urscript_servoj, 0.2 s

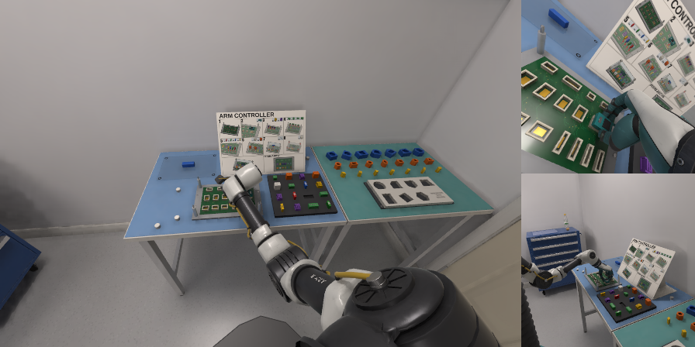R joints 29 10 74 -10 -67 29, 587 -363 39, 0 -3 -100, 86 -51 2, 21, tips 15 27 124, 23 62 125, 5 63 125, -10 43 56, -22 42 51. Torso joints 321. Base. Head -36 40. Camera 84 -52 687, 59 -45 -67, -59 -81 3
servoj([0.5052, 0.1725, 1.2906, -0.1791, -1.1715, 0.5139])
rq_move(200)
set_thumb([0.015, 0.027, 0.124])
set_index([0.023, 0.062, 0.125])
set_middle([0.005, 0.063, 0.125])
set_ring([-0.010, 0.043, 0.056])
set_little([-0.022, 0.042, 0.051])
set_torso([0.321])
set_base([0.000, 0.000, 0.0000])
set_head([-0.6266, 0.6966])

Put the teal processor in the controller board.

servoj([0.5008, 0.1689, 1.2702, -0.1853, -1.1557, 0.5188])
rq_move(240)
set_thumb([0.020, 0.062, 0.109])
set_index([0.020, 0.043, 0.118])
set_middle([0.005, 0.048, 0.118])
set_base([0.000, 0.000, 0.0004])
